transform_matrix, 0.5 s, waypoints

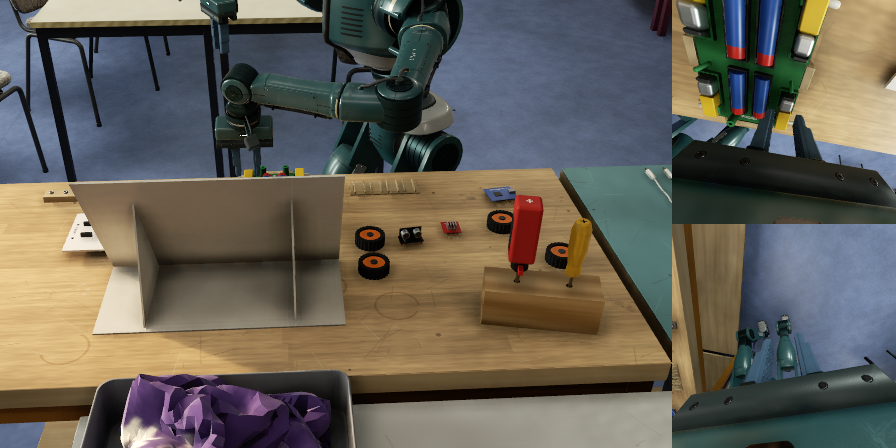R 342 -191 204, 0 0 -100, -1 -100 0, 30. L 462 197 81, -9 -19 -98, 89 -46 0, 27. Base. Camera 1021 1509 844, -43 -73 -54, -86 51 0
right matrix: 1.000 -0.006 -0.002 0.342 -0.006 -1.000 0.004 -0.191 -0.002 -0.004 -1.000 0.204; gripper: 0.030
left matrix: 0.448 0.889 -0.091 0.462 0.870 -0.457 -0.186 0.197 -0.207 0.004 -0.978 0.081; gripper: 0.027
base: 0.000 0.000 0.000

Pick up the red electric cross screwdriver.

right matrix: 1.000 -0.006 -0.001 0.342 -0.006 -1.000 0.021 -0.191 -0.001 -0.021 -1.000 0.204
left matrix: 0.452 0.887 -0.098 0.429 0.868 -0.462 -0.183 0.237 -0.208 -0.003 -0.978 0.146
